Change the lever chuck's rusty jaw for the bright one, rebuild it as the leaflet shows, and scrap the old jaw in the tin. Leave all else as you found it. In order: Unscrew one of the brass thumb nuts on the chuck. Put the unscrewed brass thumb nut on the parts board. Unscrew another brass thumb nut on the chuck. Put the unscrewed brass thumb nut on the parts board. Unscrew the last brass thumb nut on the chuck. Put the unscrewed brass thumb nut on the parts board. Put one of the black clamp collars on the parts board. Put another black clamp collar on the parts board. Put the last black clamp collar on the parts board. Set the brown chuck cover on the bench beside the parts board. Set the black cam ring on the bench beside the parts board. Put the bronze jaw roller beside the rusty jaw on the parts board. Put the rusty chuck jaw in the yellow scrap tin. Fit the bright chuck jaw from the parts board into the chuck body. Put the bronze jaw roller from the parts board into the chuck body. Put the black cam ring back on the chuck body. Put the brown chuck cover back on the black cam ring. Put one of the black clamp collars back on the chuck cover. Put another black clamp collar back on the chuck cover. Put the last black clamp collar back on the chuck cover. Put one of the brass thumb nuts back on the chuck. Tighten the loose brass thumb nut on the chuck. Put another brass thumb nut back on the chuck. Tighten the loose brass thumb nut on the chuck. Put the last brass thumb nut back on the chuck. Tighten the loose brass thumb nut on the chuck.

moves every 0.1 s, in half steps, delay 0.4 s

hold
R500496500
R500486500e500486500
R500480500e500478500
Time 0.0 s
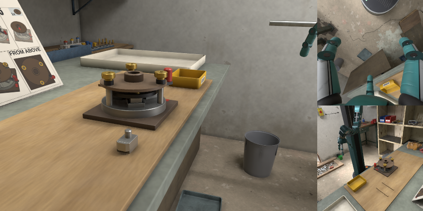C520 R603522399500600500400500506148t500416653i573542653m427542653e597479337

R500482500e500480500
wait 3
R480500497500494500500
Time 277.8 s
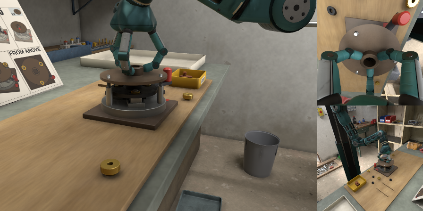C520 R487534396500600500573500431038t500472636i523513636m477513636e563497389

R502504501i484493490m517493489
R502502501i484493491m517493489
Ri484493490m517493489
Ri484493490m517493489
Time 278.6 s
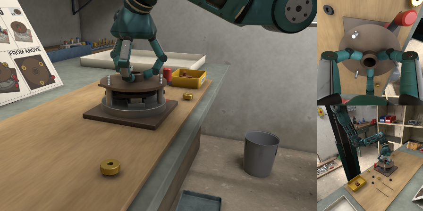C520 R487537396500600500573500432038t500472636i523513636m477513636e564497389

Rt500499500i501500500m499500500
Rt500498500i501501500m499501500
Rt500498499i502501500m498501500
Rt500498500i502501500m498501500
Rt500496502i505503502m496502502
Rt500498502i504502502
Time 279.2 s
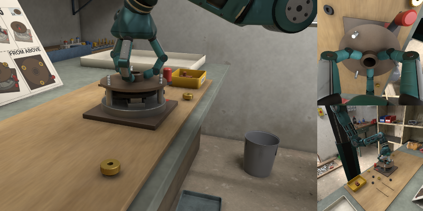C520 R487537396499600500573500431041t500470637i524514636m475514636e563497389

hold
hold
R502498501
hold
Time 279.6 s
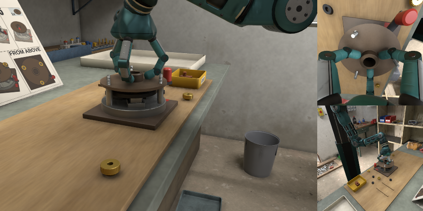C520 R487537396500600500573500432049t500466638i528516637m472516638e564497389

R502492501
R502480501
R500468500
R500460500
R500460507500502500500
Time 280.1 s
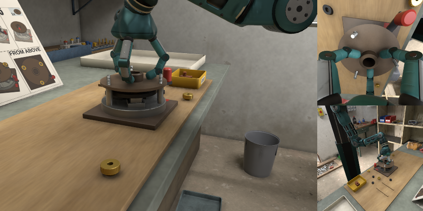C520 R487537396500600500573500432050t500466638i529517638m471517638e564497389

R503468520500508500500
R507480538500516497500
R511488558500526497500
R512492574500532500500
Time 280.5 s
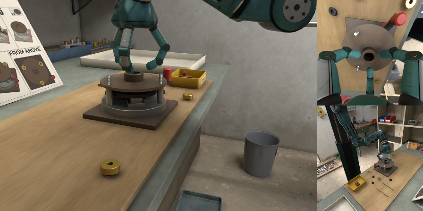C520 R487529397499600500573501431050t500466638i529517638m471517638e562496389

R516498582500536500500
R516498585500536500500
R518498586500536500500
R516500585503536500500
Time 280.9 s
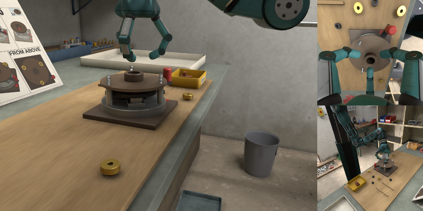C520 R489526407500600500560500420050t500466638i529517638m471517638e560496392

R514506584503536500500
R514516584501536498500
R514530584500536500500
R515544576500532500500
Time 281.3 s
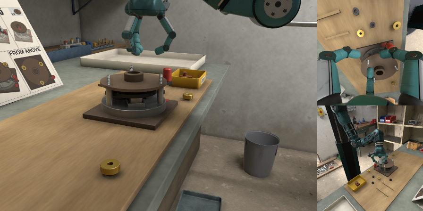C520 R493526425500600500538500408050t500466638i529517638m471517638e559495398

R513556565502528501500
R512562547503520500500
R510564530503514500500
R506558515
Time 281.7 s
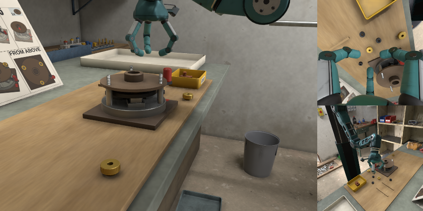C520 R496532441500600499514499401050t500466638i529517638m471517638e558494404

R501552506500504500500
R499540502
R499526502
R500516500
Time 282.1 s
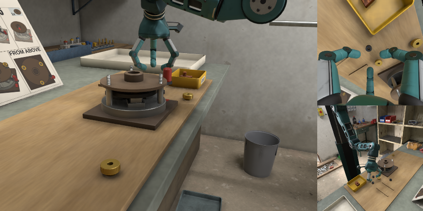C520 R498544449500600500503500400050t500466638i529517638m471517638e559494406

hold
R501502498
hold
hold
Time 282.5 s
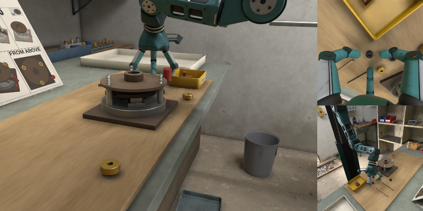C520 R498551449501600500502500400050t500466638i529517638m471517638e559494406

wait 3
R499500502
hold
hold
R498500499
hold
R500502500t500504498i498499498m502499498
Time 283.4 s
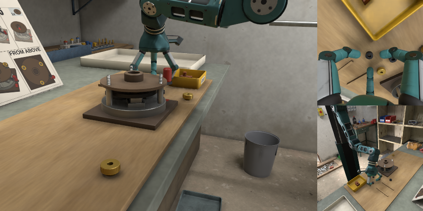C520 R498551449501600500502500400050t500466638i529517638m471517638e559494406

R499512502t500506498i496497498m504498498
R499524504m504498499
R498528503t500502500i496497500m505497500
R499524502i496498500
R500514500t500504500i496498500m504498500
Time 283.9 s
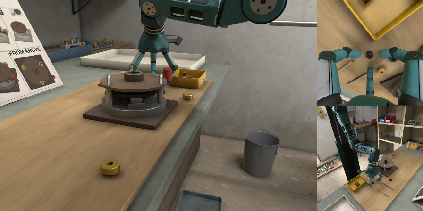C520 R497551449500600500502500400047t500469637i528516637m472516637e558494406

R501504498502500501500t500504499i498499499m502499499
Rt500507497i494496496m507496496
Rt500499500i499500500m501500500
Rt500501499i496497498m505497498
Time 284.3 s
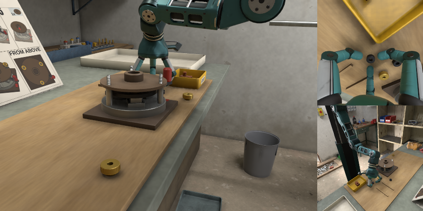C520 R497557450501600500502500400036t500473637i522513636m478513637e558493407

Rt500502501i499499502m502499502
Rt500504501i498499502
Rt500504501i498499502m503499502
Rt500504501i496498501m504498501
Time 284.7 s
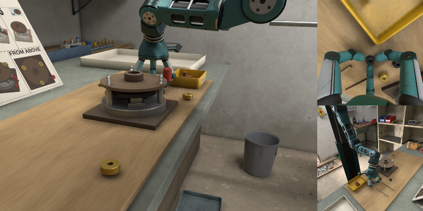C520 R497557449500600500502500400028t500476635i519511635m481511635e558494406

Rt500504500i496498500m504497500
Rt500504500i495497500m505497500
Rt500500499i499499499m502499499
Rt500502498i495497496m505497496
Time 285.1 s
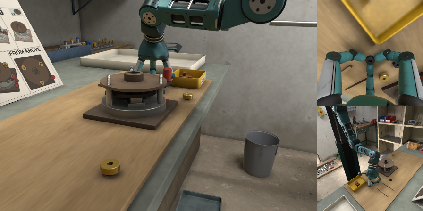C520 R497557449500600500502500400021t500480636i517510636m484509637e558494406

Rt500504496i492496493m508496493
Rt500506496i491495493m509495493
Ri492495495
hold
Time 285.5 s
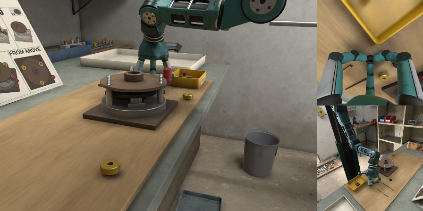C520 R497557449500600500502500400017t500482637i515509637m486508638e558494406

hold
R502494501
R502486501
R502480501
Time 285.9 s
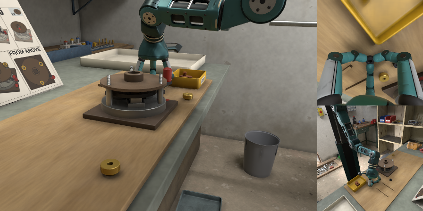C520 R497557449500600500502500400016t500483635i515508636m487507636e558494406

R500476500
R500468500
R500456497
R500438493
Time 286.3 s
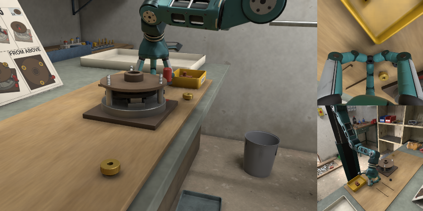C520 R497555450500600500502500400016t500483635i515508636m487507636e559494406

R500424483500498500500
R503420467500494500500
R506424449498492499500
R508436430498488499500
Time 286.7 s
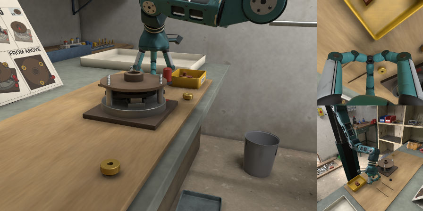C520 R497547449500600500502500400016t500483635i515508636m487507636e559494406

R507452418498486499500
R508468406498486499500
R508480400498486499500
R507490398498484499500
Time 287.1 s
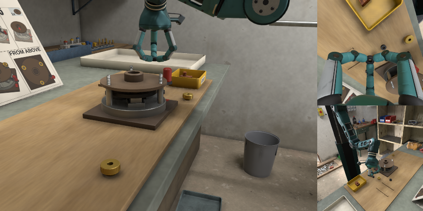C520 R498530439499600500508500400015t500483635i515508636m487507636e559495403

R506498399498484499500
R507502405498484499500
R509504412500486500500
R508506423500488500500
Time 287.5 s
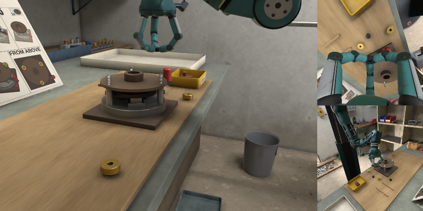C520 R500525422500600500517500401015t500483635i514508636m487507636e562497395

R508506433498490499500
R505506444498492499500
R504508455498492499500
R502510471
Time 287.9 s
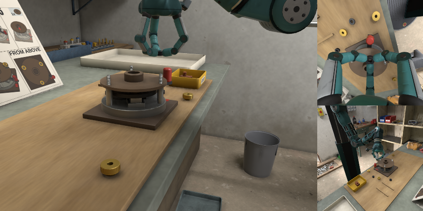C520 R501525403500600501527501404015t500483635i514508636m487507636e565498389

R500510483
R498508493
R498504499499498502500i492494494m507495495
hold
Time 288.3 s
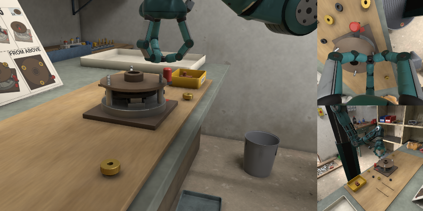C520 R502527392500600500533500406015t500483635i514508636m487507636e566498386

R500500500500500500500
hold
hold
hold
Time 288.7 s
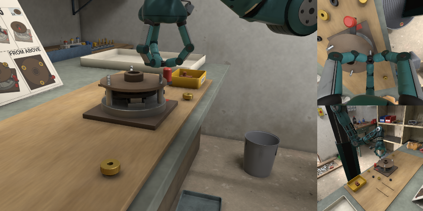C520 R502528391500600500534500406015t500483635i514508636m487507636e567498386

R500502500
R500506500
R501510498i492494494
R501512498i492494494
R500512497i492494494
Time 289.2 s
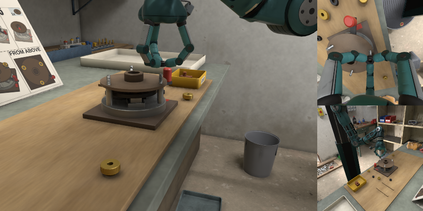C520 R502528391500600500534500406015t500483635i514508636m487507636e567498386

R500510497i492494494
R500510497i492494494m507495495
R500510497i492494494m507495495
R500512500i492494494m507495495
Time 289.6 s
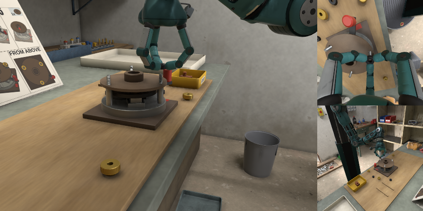C520 R502531390500600500534500406015t500483635i514508636m487507636e568499386

R500512500i492494494m507495495
R500512500i492494494m507495495
R500512500i492494494m507495495
R500512500i492494494m507495495
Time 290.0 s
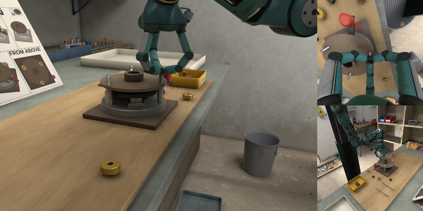C520 R502533390500600500534500406015t500483635i514508636m487507636e568499386

R500512500i492494494m507495495
R498512499i492494494m507495495
R500512500i492494494m507495495
R500510500i492494494m507495495
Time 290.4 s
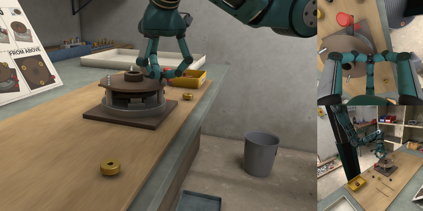C520 R502535390500600500534500406015t500483635i514508636m487507636e569499386

Ri492494494m507495495
Ri492494494m507495495
Ri492494494m507495495
Ri493494494m507495495
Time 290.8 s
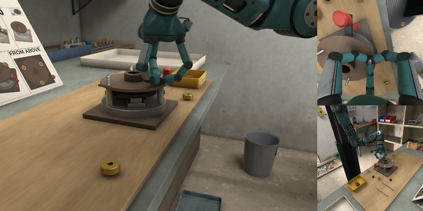C520 R502538390500600500534500406015t500483635i514508636m487507636e570499386

Rt500503499i496497498m504497498
R500498500t500499500i499500500m501500500
Ri501500500m499500500
Rt500498500i501501500m499501500
Rt500498499i502501499m498501499
Rt500497499i502501499m498501499
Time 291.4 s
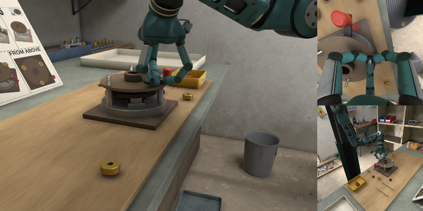C520 R502538390500600500534500406016t500483636i515508636m487507636e570499386

Rt500496500i504503500m494504500
Rt500497501
hold
hold
hold
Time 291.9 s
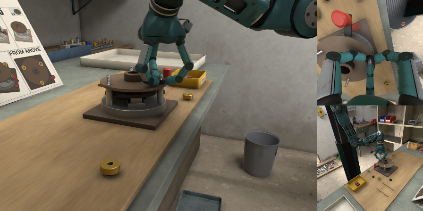C520 R502538390500600500534500406022t500479635i517510636m485509636e570499386

hold
R500494500
R500482500
R500470500
R498460499
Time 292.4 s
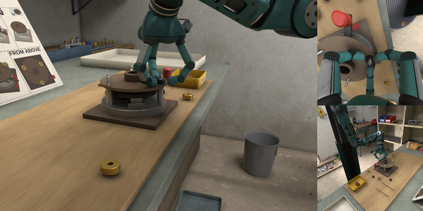C520 R502538390500600500534500406030t500477636i520512636m480512636e570499386

R499460504
R500464517
R501474541
R503482565
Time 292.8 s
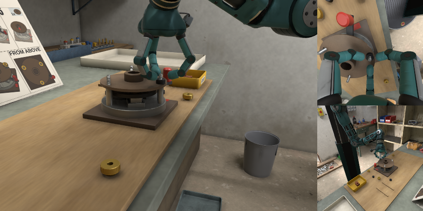C520 R502533390500600500534500406030t500477636i520512636m480512636e568499386

R506488585
R506494598
R506496602
R504498598
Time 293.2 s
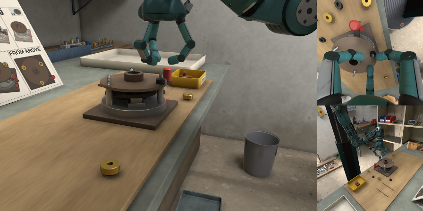C520 R502526399500600500534500406030t500477636i520512636m480512636e566498388

R502504587
R501516571
R502536557
R503560542
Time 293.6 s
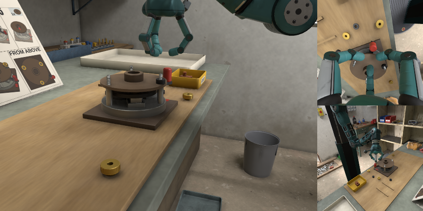C520 R503526420500600499534499406030t500477636i520512636m480512636e567498395

R503574530
R501574518
R500566510
R502556504
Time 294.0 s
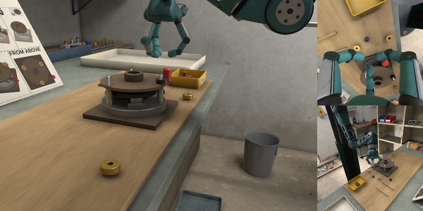C520 R503533430500600499534499406030t500477636i520512636m480512636e568499398

R500544503
R499530502
R500518500
R500508500
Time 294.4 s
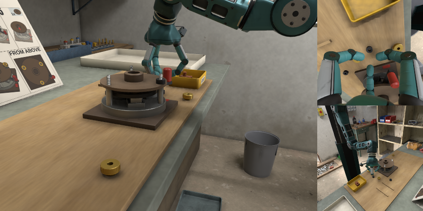C520 R504546433501600500534499406030t500477636i520512636m480512636e572500398

R500504500
hold
R500500500
hold
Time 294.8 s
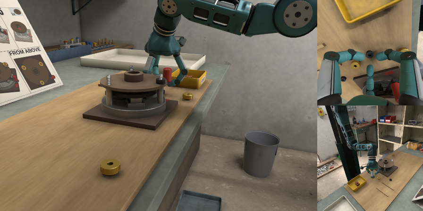C520 R504551433500600500534500406030t500477636i520512636m480512636e572500398

hold
R499512502
R499526504
R500530503
R499524502
hold
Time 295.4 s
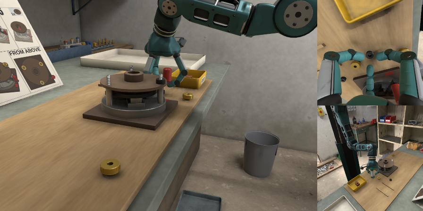C520 R503552433500600500534500406030t500477636i520512636m480512636e572500398

R500504500
hold
hold
Rt500506500i496498500m504498500
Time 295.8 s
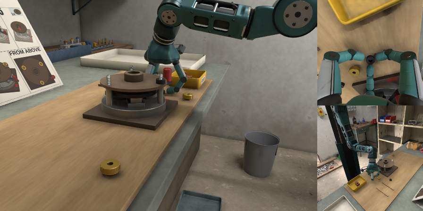C520 R503557433500600500534500406030t500477636i520512636m480512636e572500398

hold
Rt500505500i496498500m504498500
Rt500504500i496498500m504498500
Ri496498500m504498500
Rt500498500i498499500m504498500
Rt500500499i498499499m501499499
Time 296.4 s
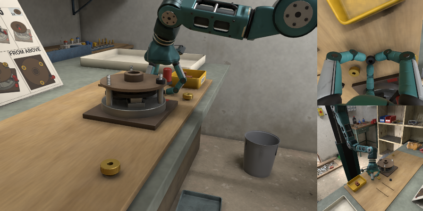C520 R503557433500600500534500406022t500482636i518510636m483510636e572500398

Rt500503497i495497496m504498496
Rt500506496i492496494m507496494
Rt500504498i494497496m505497496
Rm505497498
